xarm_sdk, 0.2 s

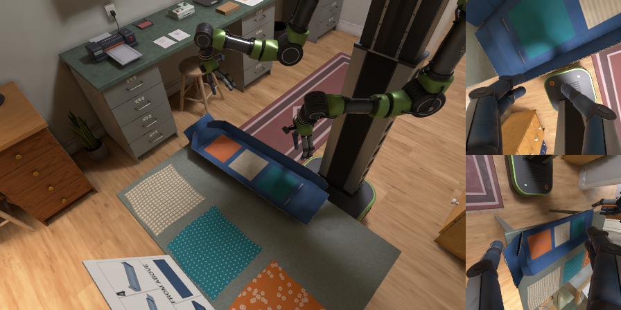R 381 -456 197, -4 57 -82, -5 82 58, 126, tips 0 -75 145, 12 74 146, -12 74 146. L 363 -30 102, 19 20 -96, -43 -86 -26, 56, tips 0 37 146, 12 -36 147, -12 -36 147. Base. Camera 1009 341 950, -41 -50 -77, -72 69 -7
right.set_servo_cartesian([381.5, -456.1, 197.2, 144.9, -0.1, -176.2])
right.set_gripper_position(850)
right.move_thumb(0.0, -75.1, 145.2)
right.move_index(11.5, 74.2, 146.4)
right.move_middle(-11.5, 74.2, 146.4)
left.set_servo_cartesian([362.9, -30.1, 102.4, -164.9, -4.3, -27.7])
left.set_gripper_position(378)
left.move_thumb(0.0, 37.1, 145.6)
left.move_index(11.5, -36.5, 146.6)
left.move_middle(-11.5, -35.7, 146.9)
base.move(0.0, 0.0, 0.0)

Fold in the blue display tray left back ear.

right.set_servo_cartesian([399.8, -441.6, 189.7, 148.8, 0.0, -175.2])
right.move_thumb(0.0, -75.4, 145.1)
right.move_index(11.5, 73.7, 146.4)
right.move_middle(-11.5, 73.7, 146.4)
left.set_servo_cartesian([371.4, -18.9, 109.1, -160.2, -3.6, -39.0])
left.set_gripper_position(297)
left.move_thumb(0.0, 27.1, 143.6)
left.move_index(11.5, -28.4, 145.6)
left.move_middle(-11.5, -30.7, 145.9)
base.move(-0.2, 0.1, 0.0)
